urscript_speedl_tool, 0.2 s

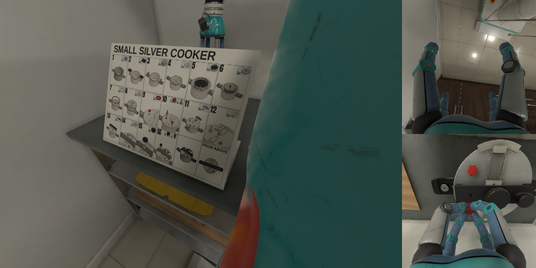R 38 95 552, 0 100 1, -38 0 92, 10, tips 0 -12 123, 12 0 123, 0 12 123, -12 0 123. L -345 151 -231, 0 100 0, 87 0 50, 126, tips 0 73 123, 73 0 123, 0 -73 123, -73 0 123. Base. Head -60 38. Camera 297, 0 62 79, 100 0 0

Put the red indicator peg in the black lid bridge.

speedl(in_tool([0.014, 0.001, 0.021, 0.02, 0.01, -0.02]), a=5) # right
rq_move(255) # right
set_thumb([0.000, 0.000, 0.000]) # right
set_index([0.000, 0.000, 0.000]) # right
set_middle([0.000, 0.000, 0.000]) # right
set_ring([0.000, 0.000, 0.000]) # right
speedl(in_tool([0.000, 0.000, 0.000, 0.00, 0.00, 0.00]), a=5) # left
rq_move(0) # left
set_thumb([0.000, 0.000, 0.000]) # left
set_index([0.000, 0.000, 0.000]) # left
set_middle([0.000, 0.000, 0.000]) # left
set_ring([0.000, 0.000, 0.000]) # left
set_base([0.000, 0.000, 0.00])
set_head([0.00, 0.00])
